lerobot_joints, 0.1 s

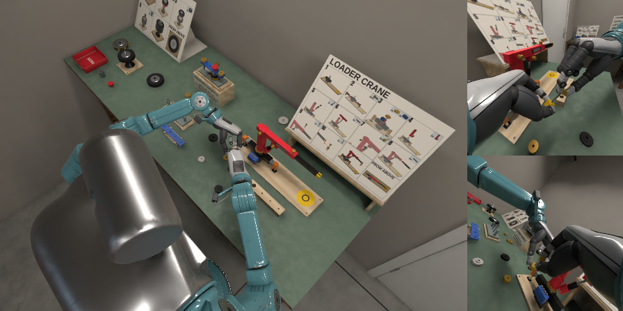R joints 29 10 -51 112 16 -42 15, 439 125 154, 35 53 -77, 51 58 63, 2, tips 15 34 124, 16 58 125, 6 44 64. L joints 40 40 -32 90 96 -71 -8, 465 152 123, -40 -51 -76, -74 67 -6, 4, tips 15 -34 124, 16 -60 125, 7 -45 63. Torso joints 350. Base. Camera 78 -275 1043, 35 39 -85, 74 -68 0
{"right_j1.pos": 29.4, "right_j2.pos": 9.6, "right_j3.pos": -51.4, "right_j4.pos": 111.9, "right_j5.pos": 15.8, "right_j6.pos": -41.7, "right_j7.pos": 14.9, "right_grip.pos": 2, "right_thumb_x.pos": 15.3, "right_thumb_y.pos": 34.0, "right_thumb_z.pos": 123.7, "right_index_x.pos": 15.9, "right_index_y.pos": 58.2, "right_index_z.pos": 124.9, "right_middle_x.pos": 6.4, "right_middle_y.pos": 44.4, "right_middle_z.pos": 63.7, "left_j1.pos": 40.4, "left_j2.pos": 39.8, "left_j3.pos": -31.7, "left_j4.pos": 89.6, "left_j5.pos": 96.3, "left_j6.pos": -71.4, "left_j7.pos": -8.1, "left_grip.pos": 4, "left_thumb_x.pos": 15.4, "left_thumb_y.pos": -33.8, "left_thumb_z.pos": 123.9, "left_index_x.pos": 15.6, "left_index_y.pos": -60.4, "left_index_z.pos": 124.7, "left_middle_x.pos": 6.6, "left_middle_y.pos": -45.0, "left_middle_z.pos": 62.6, "t1.pos": 350.1, "forward.pos": 0.0, "left.pos": 0.0, "turn_left.pos": 0.0}

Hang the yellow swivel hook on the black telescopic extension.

{"right_j1.pos": 29.4, "right_j2.pos": 9.6, "right_j3.pos": -51.4, "right_j4.pos": 111.9, "right_j5.pos": 15.8, "right_j6.pos": -41.7, "right_j7.pos": 14.9, "right_grip.pos": 0, "right_thumb_x.pos": 16.2, "right_thumb_y.pos": 42.8, "right_thumb_z.pos": 120.9, "right_index_x.pos": 17.6, "right_index_y.pos": 50.1, "right_index_z.pos": 122.1, "right_middle_x.pos": 6.3, "right_middle_y.pos": 45.2, "right_middle_z.pos": 62.4, "left_j1.pos": 40.4, "left_j2.pos": 39.8, "left_j3.pos": -31.7, "left_j4.pos": 89.6, "left_j5.pos": 96.3, "left_j6.pos": -71.4, "left_j7.pos": -8.1, "left_grip.pos": 5, "left_thumb_x.pos": 15.4, "left_thumb_y.pos": -32.8, "left_thumb_z.pos": 123.9, "left_index_x.pos": 15.6, "left_index_y.pos": -61.5, "left_index_z.pos": 124.7, "left_middle_x.pos": 6.6, "left_middle_y.pos": -45.1, "left_middle_z.pos": 62.6, "t1.pos": 350.1, "forward.pos": 0.0, "left.pos": 0.2, "turn_left.pos": 0.0}
